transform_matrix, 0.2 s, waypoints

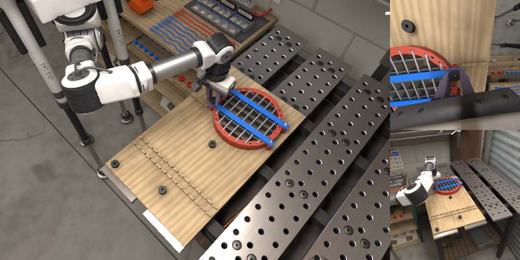R 638 240 66, 0 0 -100, -95 -32 0, 23. Base. Camera 1077 -176 859, -41 32 -85, 60 80 1
matrix: 0.324 -0.946 -0.001 0.638 -0.946 -0.324 -0.004 0.240 0.003 0.002 -1.000 0.066; gripper: 0.023
base: 0.000 0.000 0.000

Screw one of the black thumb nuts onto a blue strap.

matrix: 0.212 -0.977 0.001 0.638 -0.977 -0.212 -0.005 0.240 0.005 0.000 -1.000 0.065; gripper: 0.000
